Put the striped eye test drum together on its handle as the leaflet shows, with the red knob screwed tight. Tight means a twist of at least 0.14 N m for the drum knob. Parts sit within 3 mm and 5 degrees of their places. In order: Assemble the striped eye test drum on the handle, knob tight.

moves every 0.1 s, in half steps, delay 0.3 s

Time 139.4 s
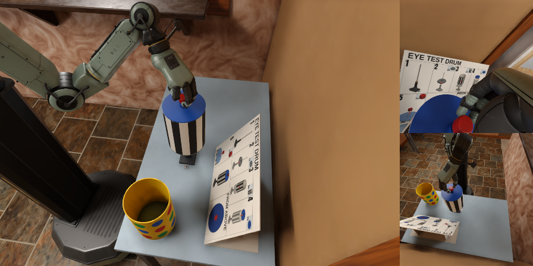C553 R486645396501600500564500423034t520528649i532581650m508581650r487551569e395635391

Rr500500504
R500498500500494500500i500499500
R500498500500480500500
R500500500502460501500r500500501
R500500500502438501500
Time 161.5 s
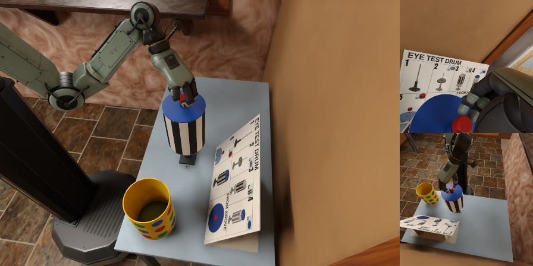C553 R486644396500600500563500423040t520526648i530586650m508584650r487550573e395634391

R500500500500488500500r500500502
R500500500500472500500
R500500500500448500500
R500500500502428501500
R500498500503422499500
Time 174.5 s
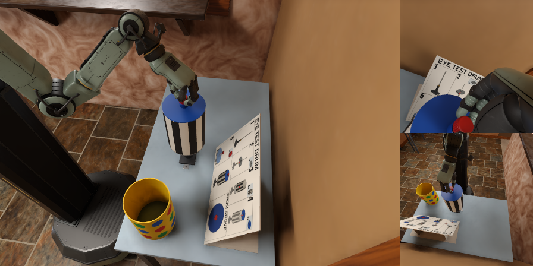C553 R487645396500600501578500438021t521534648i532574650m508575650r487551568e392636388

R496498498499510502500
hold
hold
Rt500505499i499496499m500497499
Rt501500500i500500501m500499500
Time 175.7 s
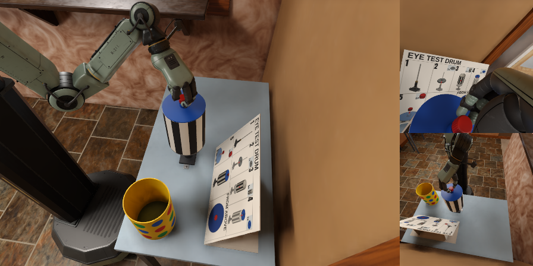C553 R486645396500600501563500423025t520532649i532576650m508577650r487551568e395634391

Rt499498500i499504500r500499507
Rt500501500r500499506
Rt500501500r500498505
R500500500500494500500r500499503
R500500500500480500500
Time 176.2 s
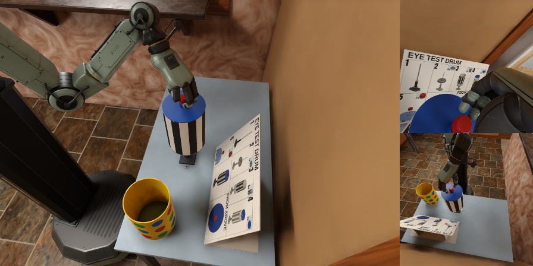C553 R486645396500600501563500423040t520526649i531586650m508586650r487549577e395635391

R500500500500460500500r500500501
R503500499500438500500
R500500500500424500500
R500500500501420498500
R500500500503420499500
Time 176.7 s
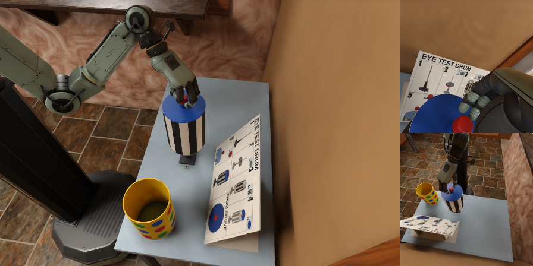C553 R486645396499600500584501445040t520527649i531586650m508586650r487548580e391636388

R500500500503422499500
R502500501501422498500
R501500503500420500500
R499500502502420501500
R500500500502418501500
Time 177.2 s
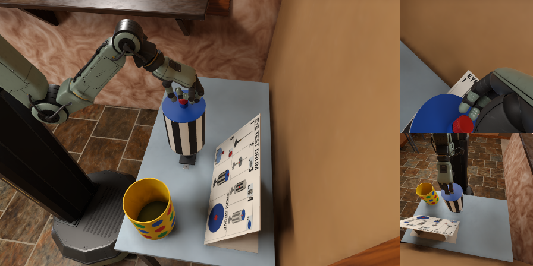C553 R486645397499600499597501526040t520527649i531586650m508586650r487548580e387638380

R500500500502416501500
R500498500502424501500
R500498500502432501500
R500500500502446501500
R500498500501464503500
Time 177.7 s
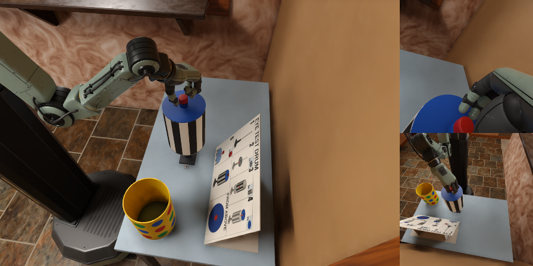C553 R485645397500600499558501582040t520527649i531586650m508586650r487548580e399634375

R498498499501480503500
hold
hold
Ri500499500m500499500
Rt500504500i500495500m500495500
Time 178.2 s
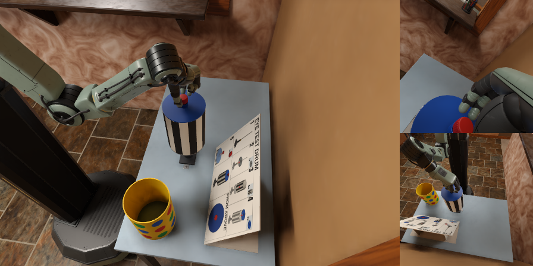C553 R485645397499600500530500595040t520527649i531586650m508586650r487548580e406631373

Rt500505500i500495500m500494500
Rt500505500i500495500m500494500
Rt500504500i500495500m500494500
Rt500504500i500495500m500494500
Rt500499500i500494500m500494500
Ri500494500m500499499
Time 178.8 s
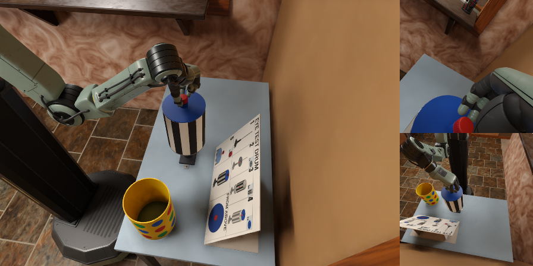C553 R485645397499600500530500595029t520531649i531580650m508579650r487548580e406631373

Ri500494500
Rt500502500i500499500m500497499
Rt500507499i499498499m500495499r500500499
Rt500510498i499497498m500494498r500500496
R500500500t500510498i499496498m500494498
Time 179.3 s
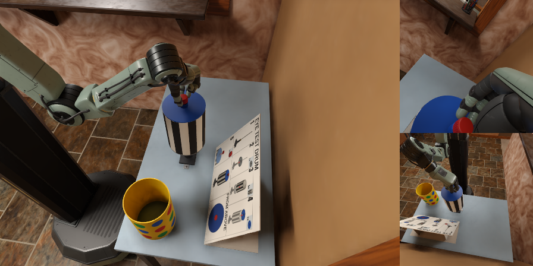C553 R485645398499600500530500595024t520531649i531573651m508575650r487548580e406631373

Rr500500496
Ri499496499r500500497
Rr500500497
Rr500501497
hold
R500500500500510500500r500501497
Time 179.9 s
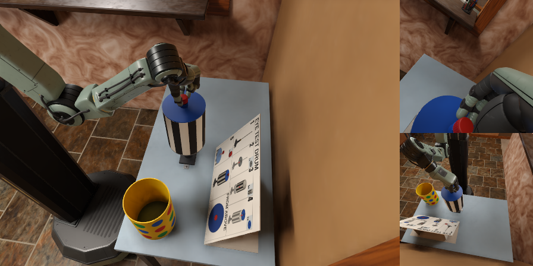C553 R485645398499600500530500595022t520532649i531572650m508575650r487548574e406631373

R501500498500522500500
R501500498498538499500t501509498r500501497
R500500500498552499500
R501500498500562500500t501511498i499495499m499493498r500502498
R501500498500570500500t501512497i499494498m499493497
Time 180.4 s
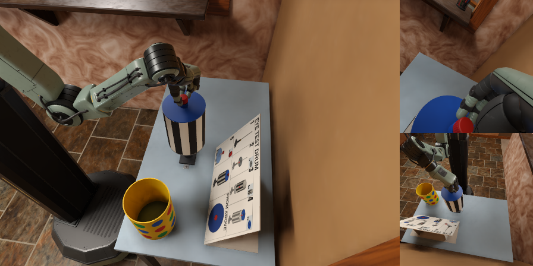C553 R485645397499600500542501591022t519533649i531572650m508575650r487550569e402632374

R499500497500574500500t501513497m500492497
R499500497499574497500
R499500497498574499500
R499500497498574499500
R499500497498574499500
